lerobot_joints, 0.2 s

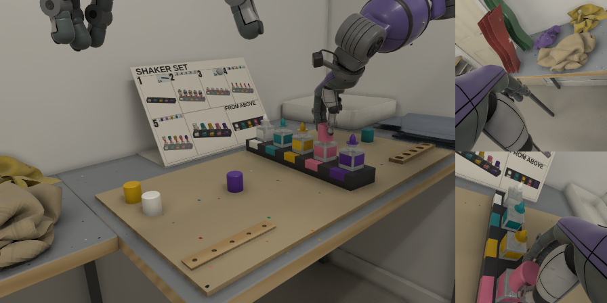R joints 122 55 -112 121 -127 93 -58, 480 -261 119, 1 1 -100, 62 -78 0, 28, tips 14 24 124, 24 67 125, 6 67 126, -10 42 57. L joints 103 77 -45 127 73 -103 60, 430 330 331, 0 1 -100, -94 -34 0, 96, tips 15 12 123, 21 -106 124, 4 -106 125, -13 -107 122. Torso joints 436. Base. Camera 261 528 318, 50 -81 -30, -86 -51 -5
{"right_j1.pos": 122.5, "right_j2.pos": 54.8, "right_j3.pos": -111.8, "right_j4.pos": 121.4, "right_j5.pos": -127.1, "right_j6.pos": 92.8, "right_j7.pos": -57.8, "right_grip.pos": 29, "right_thumb_x.pos": 14.2, "right_thumb_y.pos": 24.2, "right_thumb_z.pos": 124.0, "right_index_x.pos": 24.0, "right_index_y.pos": 67.0, "right_index_z.pos": 125.3, "right_middle_x.pos": 6.1, "right_middle_y.pos": 67.3, "right_middle_z.pos": 125.5, "right_ring_x.pos": -9.8, "right_ring_y.pos": 41.6, "right_ring_z.pos": 56.6, "left_j1.pos": 103.4, "left_j2.pos": 76.8, "left_j3.pos": -44.8, "left_j4.pos": 126.6, "left_j5.pos": 72.7, "left_j6.pos": -103.1, "left_j7.pos": 59.8, "left_grip.pos": 100, "left_thumb_x.pos": 15.0, "left_thumb_y.pos": 12.0, "left_thumb_z.pos": 123.1, "left_index_x.pos": 21.1, "left_index_y.pos": -105.7, "left_index_z.pos": 124.2, "left_middle_x.pos": 4.0, "left_middle_y.pos": -106.2, "left_middle_z.pos": 125.3, "left_ring_x.pos": -12.5, "left_ring_y.pos": -106.9, "left_ring_z.pos": 121.5, "t1.pos": 436.4, "forward.pos": 0.0, "left.pos": 0.0, "turn_left.pos": 0.0}

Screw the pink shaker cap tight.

{"right_j1.pos": 120.9, "right_j2.pos": 45.8, "right_j3.pos": -109.9, "right_j4.pos": 110.7, "right_j5.pos": -113.4, "right_j6.pos": 104.3, "right_j7.pos": -35.5, "right_grip.pos": 14, "right_thumb_x.pos": 17.3, "right_thumb_y.pos": 42.7, "right_thumb_z.pos": 119.1, "right_index_x.pos": 22.8, "right_index_y.pos": 58.2, "right_index_z.pos": 123.4, "right_middle_x.pos": 5.8, "right_middle_y.pos": 57.9, "right_middle_z.pos": 122.3, "right_ring_x.pos": -9.8, "right_ring_y.pos": 41.4, "right_ring_z.pos": 56.7, "left_j1.pos": 103.2, "left_j2.pos": 76.9, "left_j3.pos": -44.8, "left_j4.pos": 126.6, "left_j5.pos": 72.7, "left_j6.pos": -102.8, "left_j7.pos": 59.8, "left_grip.pos": 100, "left_thumb_x.pos": 15.0, "left_thumb_y.pos": 12.0, "left_thumb_z.pos": 123.1, "left_index_x.pos": 21.1, "left_index_y.pos": -105.7, "left_index_z.pos": 124.2, "left_middle_x.pos": 4.0, "left_middle_y.pos": -106.2, "left_middle_z.pos": 125.3, "left_ring_x.pos": -12.5, "left_ring_y.pos": -106.9, "left_ring_z.pos": 121.5, "t1.pos": 437.2, "forward.pos": 0.1, "left.pos": 0.1, "turn_left.pos": 0.0}
